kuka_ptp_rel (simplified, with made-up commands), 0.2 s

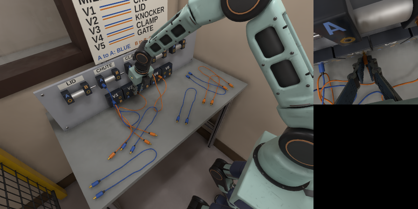R joints 9 40 13 93 -26 28 31, 677 -18 874, 39 -7 -92, -17 -98 0, 12. Torso joints 303. Camera 179 384 1420, 46 -51 -72, -77 -64 -4

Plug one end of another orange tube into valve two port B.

PTP_REL {A1 0.78, A2 1.44, A3 1.18, A4 -2.54, A5 -0.72, A6 1.45, A7 -0.13}
GRIP(0.1)
